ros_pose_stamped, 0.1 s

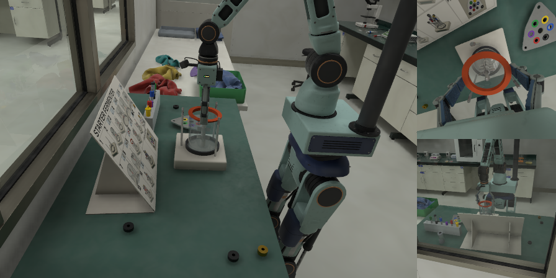R 393 -49 176, -1 0 -100, -8 -100 0, 118. Base. Camera 451 933 642, -7 -86 -50, -100 4 8
pose: {position: {x: 0.3932, y: -0.0488, z: 0.1755}, orientation: {x: -0.999, y: 0.038, z: 0.008, w: 0.001}}
gripper: {position: 0.1183}
base: {forward: 0.0000, left: 0.0000, turn_left: 0.000}

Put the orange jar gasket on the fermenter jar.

pose: {position: {x: 0.3933, y: -0.0489, z: 0.1730}, orientation: {x: -0.999, y: 0.038, z: 0.023, w: 0.007}}
gripper: {position: 0.1050}
